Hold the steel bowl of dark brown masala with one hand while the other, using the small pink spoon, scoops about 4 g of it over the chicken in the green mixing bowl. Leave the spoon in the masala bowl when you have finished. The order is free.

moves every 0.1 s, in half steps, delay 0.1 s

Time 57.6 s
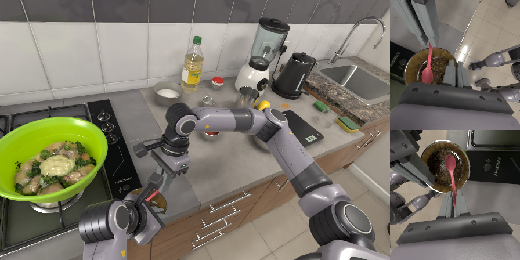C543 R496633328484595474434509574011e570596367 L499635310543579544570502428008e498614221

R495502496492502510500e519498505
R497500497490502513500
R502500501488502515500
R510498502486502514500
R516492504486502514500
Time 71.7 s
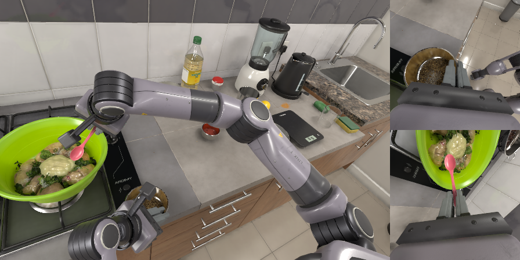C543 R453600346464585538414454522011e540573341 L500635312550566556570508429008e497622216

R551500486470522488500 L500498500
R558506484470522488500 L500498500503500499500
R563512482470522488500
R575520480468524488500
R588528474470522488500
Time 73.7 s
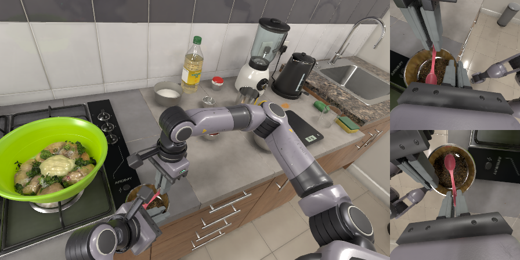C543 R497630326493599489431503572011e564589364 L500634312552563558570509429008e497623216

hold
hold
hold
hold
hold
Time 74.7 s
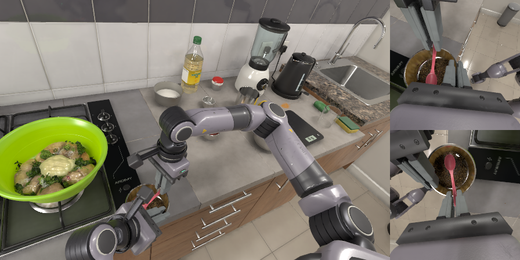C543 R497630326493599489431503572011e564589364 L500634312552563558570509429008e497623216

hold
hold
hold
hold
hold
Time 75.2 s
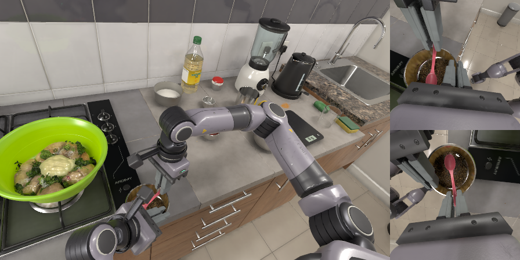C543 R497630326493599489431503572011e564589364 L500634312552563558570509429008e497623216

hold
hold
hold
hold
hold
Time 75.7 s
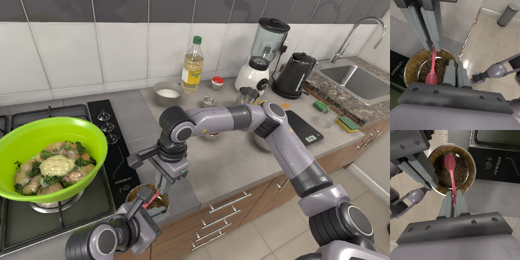C543 R497630326493599489431503572011e564589364 L500634312552563558570509429008e497623216

hold
hold
hold
hold
hold
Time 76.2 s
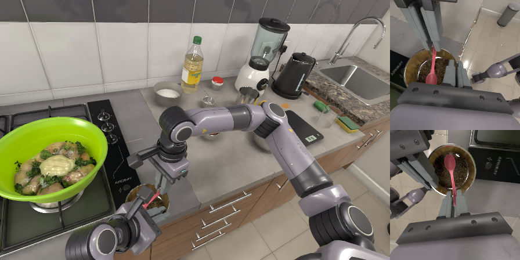C543 R497630326493599489431503572011e564589364 L500634312552563558570509429008e497623216

hold
hold
hold
hold
hold
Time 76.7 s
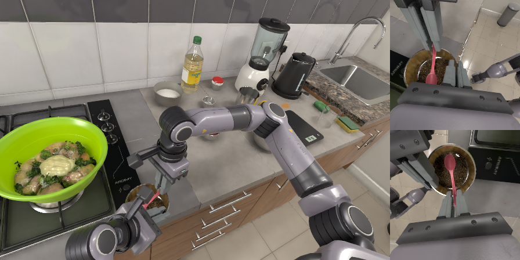C543 R497630326493599489431503572011e564589364 L500634312552563558570509429008e497623216

hold
R500500500500500500517
hold
hold
hold
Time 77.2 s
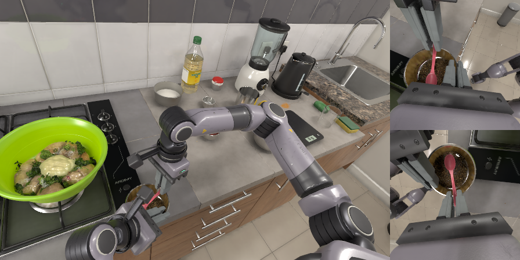C543 R497630326493599489431503572011e564589364 L500634312552563558570509429008e497623216

hold
hold
hold
R502490501
R501478503
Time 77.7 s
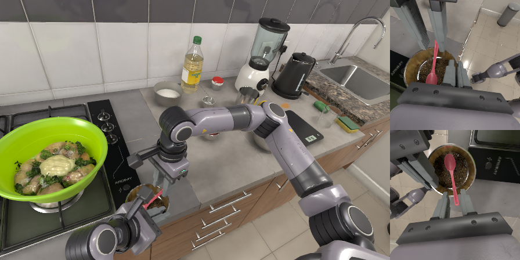C543 R497630326493599489431503572028e564589364 L500634312552563558570509429008e497623216

R498460506496502505500
R492448510491506512505
R482462512484510518500
R473486513480514524504
R467506513476516527500
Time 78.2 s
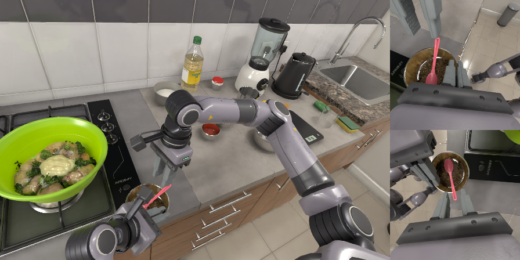C543 R494621328483597481434503575030e569589365 L500634312552563558570509429008e497623216

R467510513476516527500
R470512510479514526500
R472510511480514524500
R479506509484510518500
R487504506491506512504
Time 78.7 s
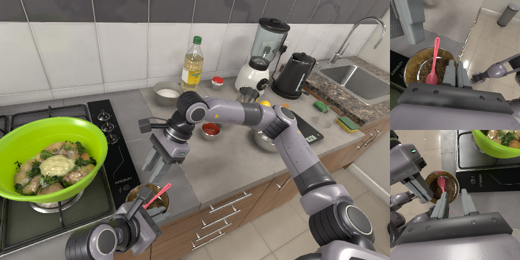C543 R487623331460586468444504582032e576594368 L500634312552563558570509429008e497623216

R493502502495504507500
hold
hold
R500500500500500500497
hold
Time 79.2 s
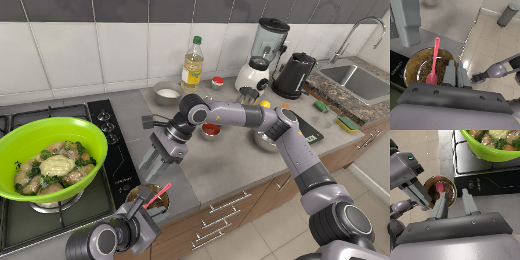C543 R485623332454582465446505584036e578596369 L500634312552563558570509429008e497623216

hold
hold
hold
hold
hold
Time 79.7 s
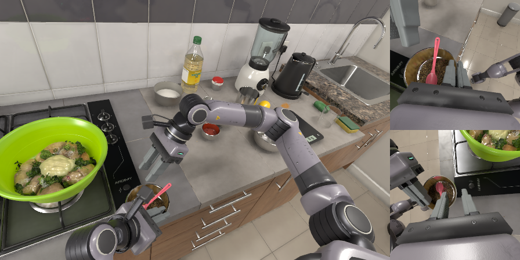C543 R485623332454582465446505584033e578596369 L500634312552563558570509429008e497623216

hold
hold
hold
hold
hold
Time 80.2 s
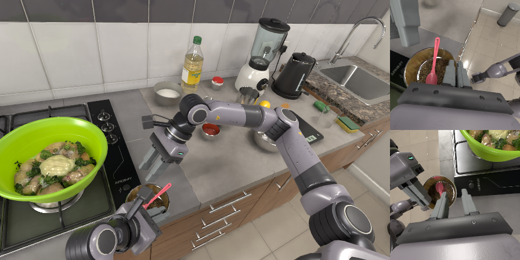C543 R485623332454582465446505584033e578596369 L500634312552563558570509429008e497623216

hold
hold
hold
hold
hold
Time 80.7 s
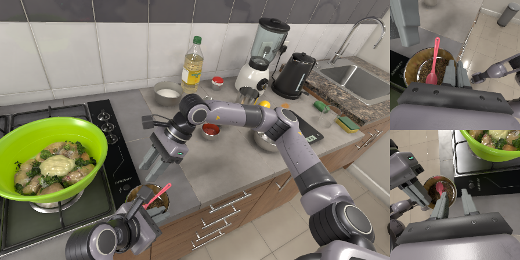C543 R485623332454582465446505584033e578596369 L500634312552563558570509429008e497623216

hold
hold
hold
hold
hold
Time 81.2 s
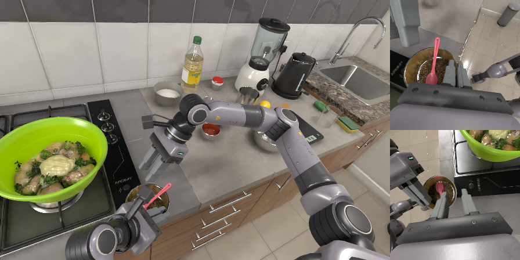C543 R485623332454582465446505584033e578596369 L500634312552563558570509429008e497623216

hold
hold
hold
hold
hold
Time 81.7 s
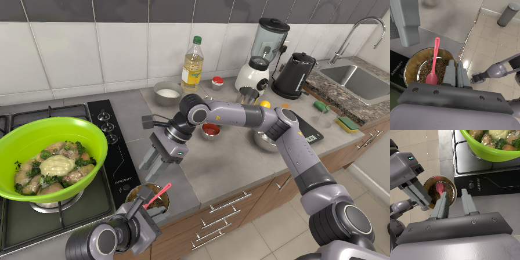C543 R485623332454582465446505584033e578596369 L500634312552563558570509429008e497623216

hold
hold
hold
hold
hold
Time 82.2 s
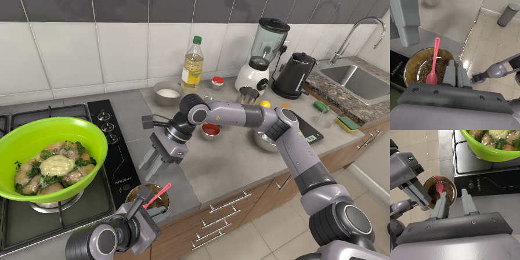C543 R485623332454582465446505584033e578596369 L500634312552563558570509429008e497623216

R499510497
R496522494499500502500
R490538487497500503500
R485548483497500503497e494510500
R483548483499500502507e490508498
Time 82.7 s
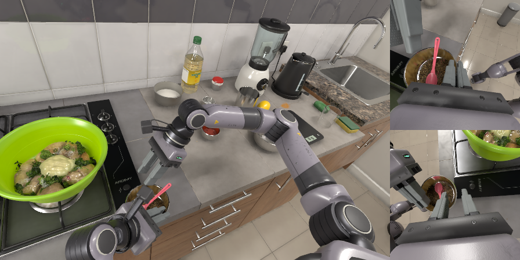C543 R484628330453581464446506584033e578597369 L500634312552563558570509429008e497623216

R484538485e488504497
R487526490
R491514494
R497508497
hold
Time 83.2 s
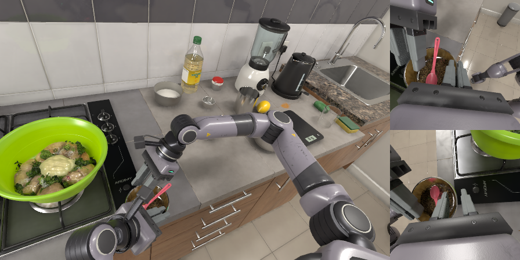C543 R480637327452580464446506584030e575599368 L500634312552563558570509429008e497623216

hold
R500498500500500500470
hold
hold
R500500500
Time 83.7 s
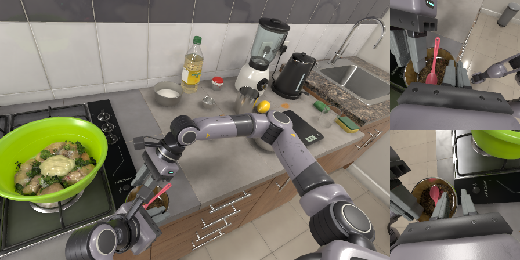C543 R480637327452580464446506584016e575599368 L500634312552563558570509429008e497623216

hold
hold
hold
hold
hold
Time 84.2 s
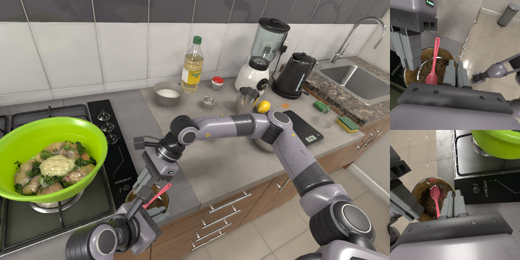C543 R480637327453580464446506584006e575599368 L500634312552563558570509429008e497623216

hold
hold
hold
hold
hold
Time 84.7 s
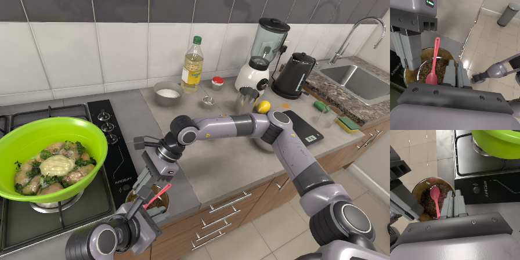C543 R480637327453580464446506584006e575599368 L500634312552563558570509429008e497623216

hold
hold
hold
hold
hold
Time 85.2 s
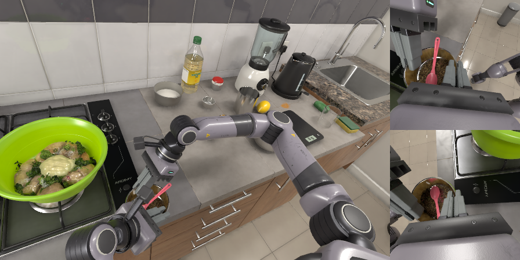C543 R480637327453580464446506584006e575599368 L500634312552563558570509429008e497623216

hold
hold
hold
hold
hold
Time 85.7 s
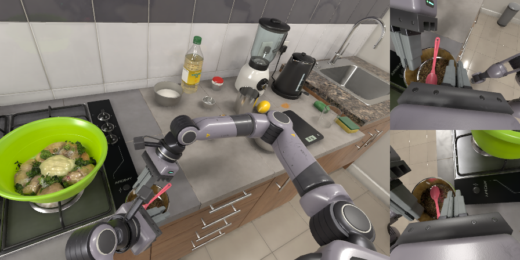C543 R480637327453580464446506584006e575599368 L500634312552563558570509429008e497623216

hold
hold
hold
hold
hold
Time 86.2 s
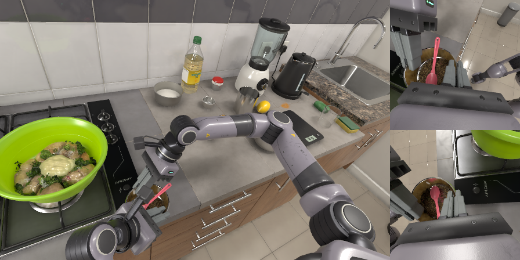C543 R480637327453580464446506584006e575599368 L500634312552563558570509429008e497623216

hold
hold
hold
hold
hold
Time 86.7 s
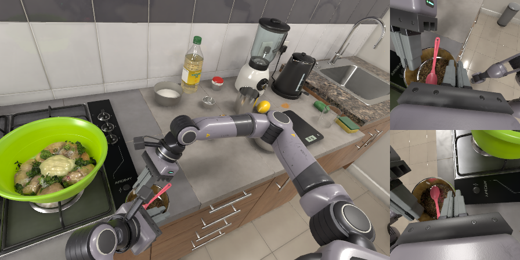C543 R480637327453580464446506584006e575599368 L500634312552563558570509429008e497623216

hold
L500500500500500500524
hold
hold
hold
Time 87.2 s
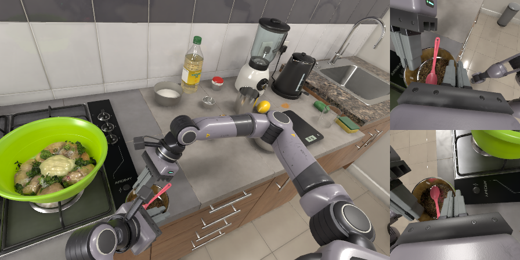C543 R480637327453580464446506584006e575599368 L500634312552563558570509429008e497623216

hold
hold
hold
L497494497
L493488491
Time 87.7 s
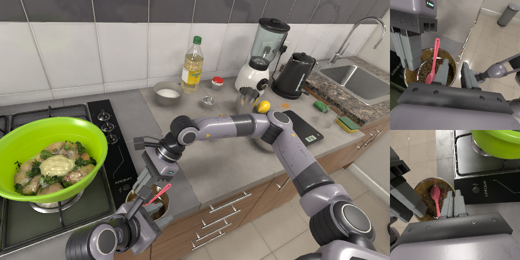C543 R480637327452580464446505584006e575599368 L500634312552563558570509429032e497623216

L484474481
L476462473
R503500510498502499500 L470444467
R506500524498506499500 L467430463
R514500551500514500500 L470424467
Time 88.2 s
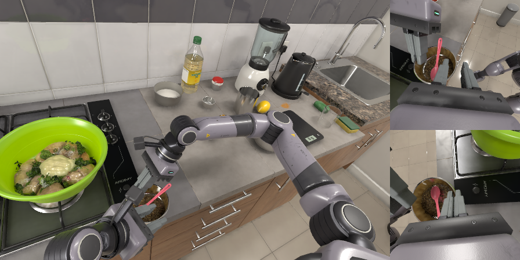C543 R481637328452580464447506585006e576599369 L494624305551563559570509429032e492617212

R521500577500520500500 L474430473
R526502596501524498500 L482446480
R529504606501528498500 L488466487
R530502611501530498500 L494484493
R531502613501530498500
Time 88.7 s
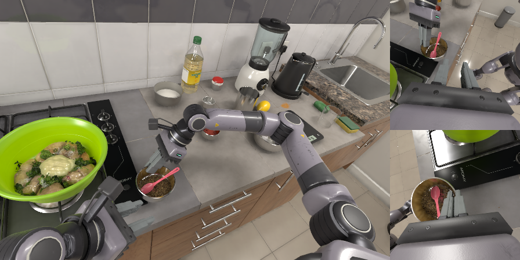C543 R486637348447581474463506593006e586600370 L489610300552563558570509429032e490610210

R531502613501530498500
R530502611501530498500
R530502611501530498500
R531502611501530498500
R533502612501530498500
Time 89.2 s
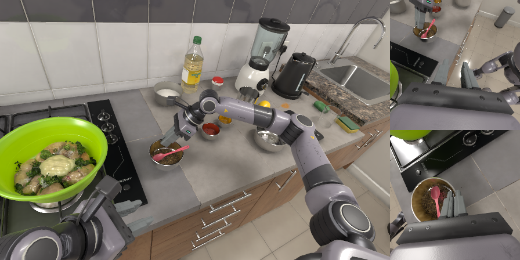C543 R494638381443582491492506600006e596601370 L489610299552563558570509429032e490609210

R532500609501530498500
R532502609501530498500
R531502611501530498500e491492501 Le499500502
R531502611501530498500
R530498611503530499500
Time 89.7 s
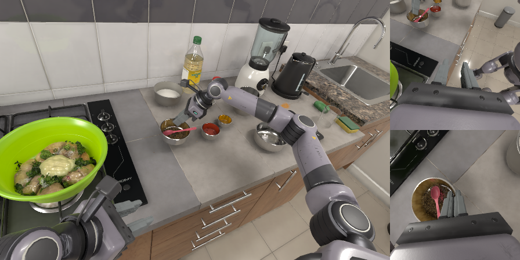C543 R503639411444583506520506598006e594600370 L489610299552563558570509429032e490609211

R532502609503530499500
R532502609501530498500
R529510595501526498500
R522520575501522498500
R512524546503514499500
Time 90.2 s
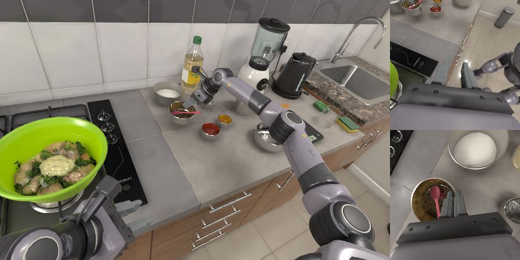C543 R511640438449583520544505590006e581600369 L489610299552563558570509429032e490609211

R503522519
R499514502
hold
hold
hold
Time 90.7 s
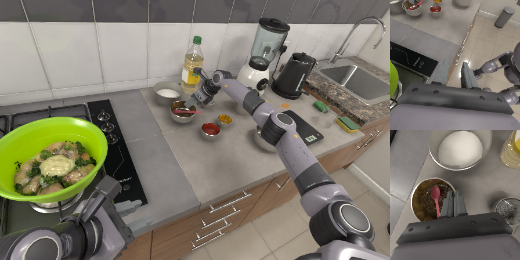C543 R512644442450583523548504588006e579601369 L489610299552563558570509429032e490609211

hold
hold
hold
hold
hold
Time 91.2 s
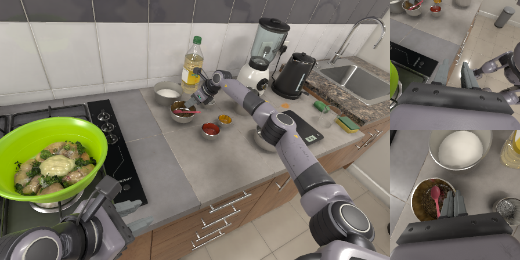C543 R512644442450583523548504588006e579601369 L489610299552563558570509429032e490609211

hold
hold
hold
hold
hold
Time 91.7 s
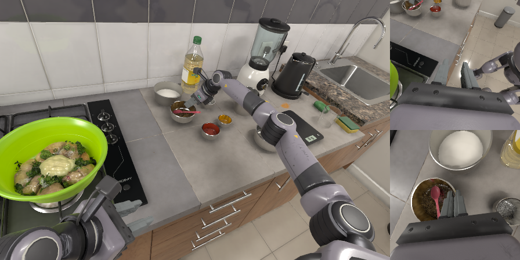C543 R512644442450583523548504588006e579601369 L489610299552563558570509429032e490609211

hold
hold
hold
hold
hold
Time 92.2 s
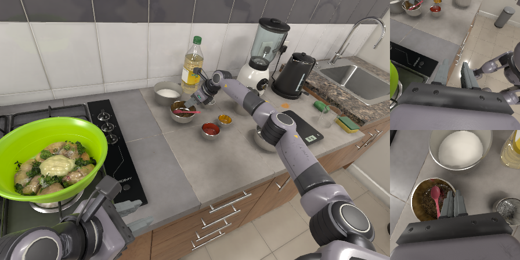C543 R512644442450583523548504588006e579601369 L489610299552563558570509429032e490609211

hold
hold
hold
hold
hold
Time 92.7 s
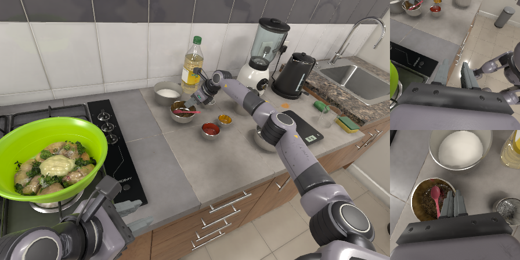C543 R512644442450583523548504588006e579601369 L489610299552563558570509429032e490609211

hold
hold
hold
hold
hold
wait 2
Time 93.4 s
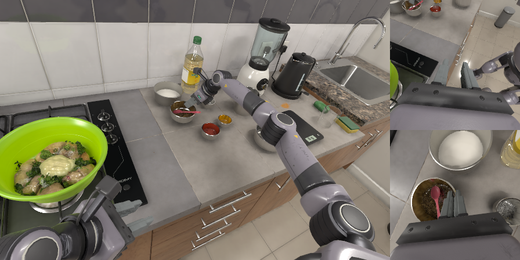C543 R512644442450583523548504588006e579601369 L489610299552563558570509429032e490609211

R500504500
R500508500498500499500
R500516500
R500520500497500501500
R500516500497500501500
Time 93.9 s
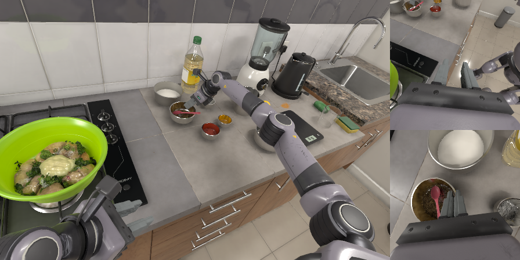C543 R512647442450584523548504588006e578602369 L489610299552563558570509429032e490609211

R501510498
R501506498498500499500
hold
hold
hold
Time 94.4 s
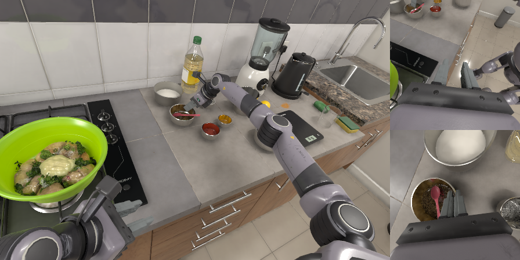C543 R512649442450584521548506588006e576603369 L489610299552563558570509429032e490609211

R499500502500500500526
hold
hold
R500500500
hold
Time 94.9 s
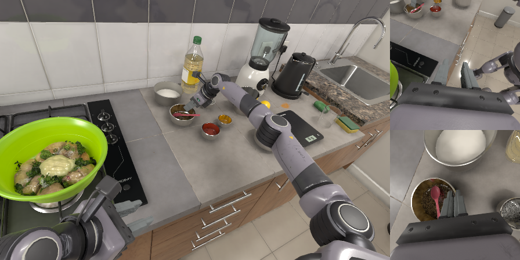C543 R512649442450584521548506588023e576603368 L489610299552563558570509429032e490609211

hold
R502498501
R505490498
R511476494
R521458491
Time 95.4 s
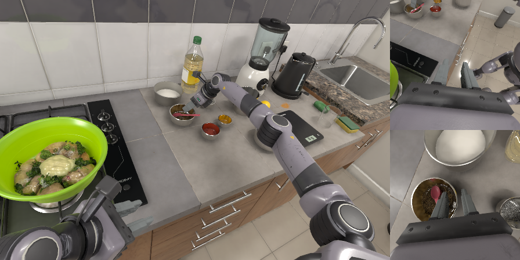C543 R513648442450584521548506588032e579602369 L489610299552563558570509429032e490609211

R526440489
R530422488
R529414488
R526416489
R521430491
